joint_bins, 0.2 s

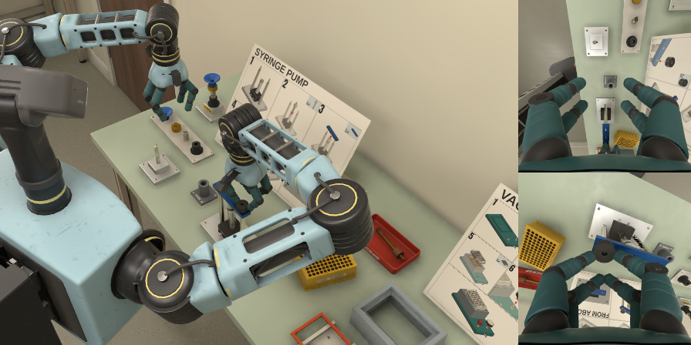R joints 111 42 -105 117 -81 81 162, 427 -121 165, 9 0 -100, 0 100 0, 20, tips 18 -18 131, 19 18 131, -19 6 128, -19 -7 128. L joints 115 35 -100 90 -71 96 33, 498 149 250, 0 3 -100, 94 -35 -1, 49, tips 19 33 131, 19 -33 131, -19 -33 131, -19 33 131. Torso joints 755. Base. Camera -255 -612 1069, 59 40 -70, 56 -83 0

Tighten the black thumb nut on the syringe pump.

129 128 129 127 129 129 127 44 127 122 130 130 138 132 128 131 130 128 124 130 128 128 128 128 128 128 128 113 128 128 128 128 128 128 128 128 128 128 128 128 128 128 128 128
